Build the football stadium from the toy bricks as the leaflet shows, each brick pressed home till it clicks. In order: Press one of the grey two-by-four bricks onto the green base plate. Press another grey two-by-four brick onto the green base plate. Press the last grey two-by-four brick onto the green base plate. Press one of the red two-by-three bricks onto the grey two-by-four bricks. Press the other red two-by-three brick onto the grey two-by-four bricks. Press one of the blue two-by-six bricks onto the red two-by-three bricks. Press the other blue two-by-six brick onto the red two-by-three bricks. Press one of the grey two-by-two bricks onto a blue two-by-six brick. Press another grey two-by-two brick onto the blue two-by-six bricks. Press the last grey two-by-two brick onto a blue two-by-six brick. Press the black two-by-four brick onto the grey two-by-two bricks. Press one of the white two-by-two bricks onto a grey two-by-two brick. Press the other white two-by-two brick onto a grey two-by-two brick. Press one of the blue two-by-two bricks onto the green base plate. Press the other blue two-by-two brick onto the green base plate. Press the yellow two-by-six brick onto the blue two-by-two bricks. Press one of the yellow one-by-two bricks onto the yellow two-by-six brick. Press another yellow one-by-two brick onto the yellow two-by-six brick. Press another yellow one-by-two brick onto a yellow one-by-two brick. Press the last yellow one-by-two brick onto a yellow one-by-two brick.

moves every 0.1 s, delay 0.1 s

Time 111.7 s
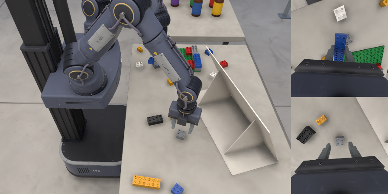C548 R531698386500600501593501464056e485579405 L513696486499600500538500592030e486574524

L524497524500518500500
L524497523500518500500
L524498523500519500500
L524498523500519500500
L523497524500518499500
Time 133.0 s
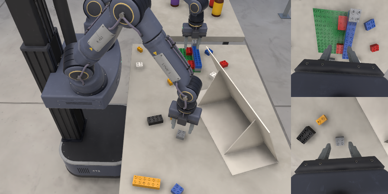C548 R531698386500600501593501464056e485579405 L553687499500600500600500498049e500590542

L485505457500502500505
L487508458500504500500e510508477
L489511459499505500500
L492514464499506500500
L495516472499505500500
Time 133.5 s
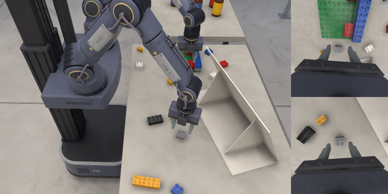C548 R531698386500600501593501464056e485579405 L546691477500600501600500493054e504592529

L497516484500503500500
L498515494500501499505
L499509500
L499503501
hold
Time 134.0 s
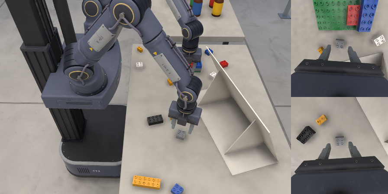C548 R531698386500600501593501464056e485579405 L545698469500600501599500488054e507596522

L499499500499500500497
hold
L499499501500500500500
L499499501500500500507
hold
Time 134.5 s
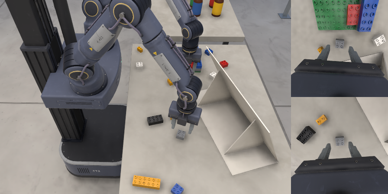C548 R531698386500600501593501464056e485579405 L544699469500600500599500488059e507596523

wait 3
L500500501
hold
hold
L499499501
hold
hold
L499503501
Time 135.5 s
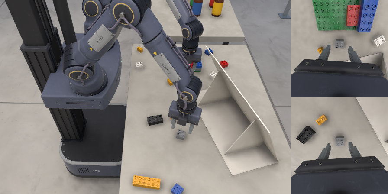C548 R531698386500600501593501464056e485579405 L545699469500600500599500488056e507597523

L499506501
L499510501
L499513501500500500494
L499514501
L500514501500500500491
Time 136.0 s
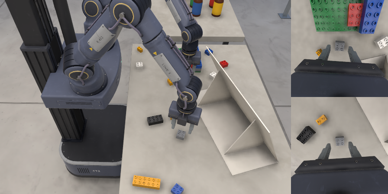C548 R531698386500600501593501464056e485579405 L545704469500600500599500488056e508599522

L500511501
L499507501
hold
hold
hold
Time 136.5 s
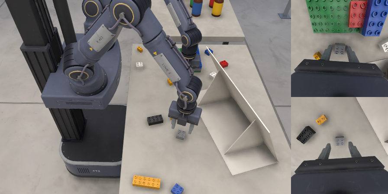C548 R531698386500600501593501464056e485579405 L545708469500600500599500488047e510601521

L500499500500500500460
L500499500500500500460
L499499500500500500467
hold
hold
hold
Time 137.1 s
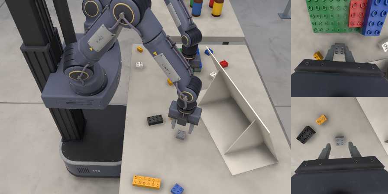C548 R531698386500600501593501464056e485579405 L545708469500600500599500488030e510601521

L499490501
L499480501
L500469503
L501464509500499500500
L502468521500498500500
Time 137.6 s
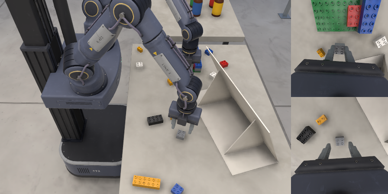C548 R531698386500600501593501464056e485579405 L545699470500600500599500488030e508597523

L504478532500498500500
L507485538500497500500
L511489540500497500500
L515492539500497500500
L520494537500497500500
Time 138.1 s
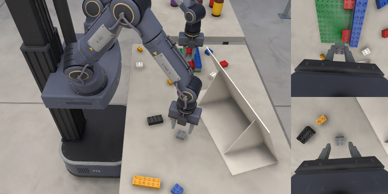C548 R531698386500600501593501464056e485579405 L549689487500600500600500493030e502590534

L524496536
L525498533501498500500
L522502528501497500500
L518507522
L510511513
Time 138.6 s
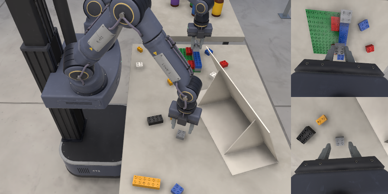C548 R531698386500600501593501464056e485579405 L560688502500600500600500497030e503593542

L503512505
L499508501e504507502
hold
hold
hold
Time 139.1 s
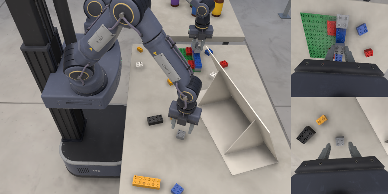C548 R531698386500600501593501464056e485579405 L563693506500600501600500498030e505597543

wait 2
L500501499
L500503498
L500505498
L500504499
L499503500
L499502500
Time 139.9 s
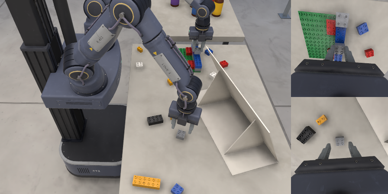C548 R531698386500600501593501464056e485579405 L563694505500600501600500498030e506598543

L499502500
L499501501
L499501501
L499502501
hold
hold
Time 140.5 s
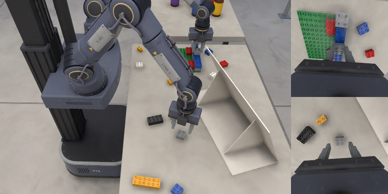C548 R531698386500600501593501464056e485579405 L563696505500600500600500498030e506599543

hold
hold
L498502501
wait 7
L498502502
hold
hold
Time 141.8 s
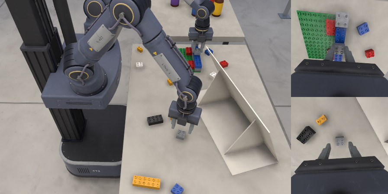C548 R531698386500600501593501464056e485579405 L563696505500600500600500498030e506598543

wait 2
L498502501
hold
L498504501
hold
L498505501
L498506501
L498507501
L499507501
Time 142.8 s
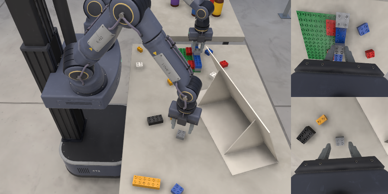C548 R531698386500600501593501464056e485579405 L563696505501600500600499498030e506599543

hold
L499507501
L499508501
L499509501
L498510501
L498511501
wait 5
L498509501
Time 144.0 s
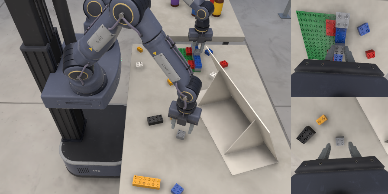C548 R531698386500600501593501464056e485579405 L563697505500600500600500498030e506599543

L498506501
L498504501
L498502501500499500515
L498501501
hold
hold
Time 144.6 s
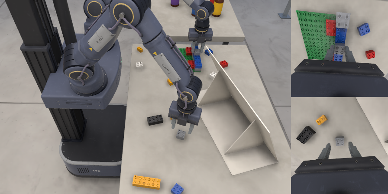C548 R531698386499600501593501464056e485579405 L563697505500600500600500498040e506599543

L499497500
L500489500
L498480501
L488475505
L476477510500499500503
